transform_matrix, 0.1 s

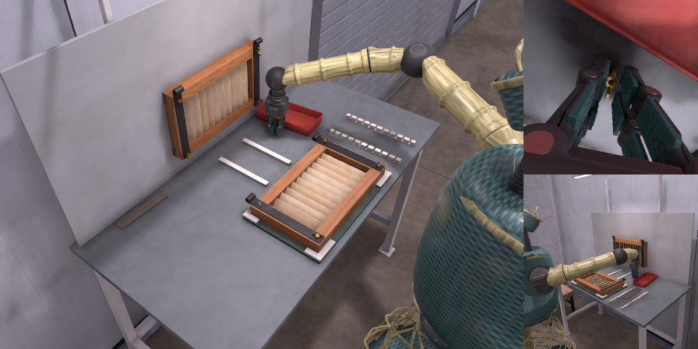R 929 -86 17, 0 0 -100, -86 -51 0, 16. Base. Camera -108 895 1127, 55 -48 -69, -66 -75 0
matrix: 0.508 -0.861 -0.001 0.929 -0.861 -0.508 -0.002 -0.086 0.001 0.002 -1.000 0.017; gripper: 0.016
base: 0.000 0.000 0.000

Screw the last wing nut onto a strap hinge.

matrix: 0.509 -0.861 0.002 0.929 -0.861 -0.509 -0.001 -0.087 0.002 -0.001 -1.000 0.014
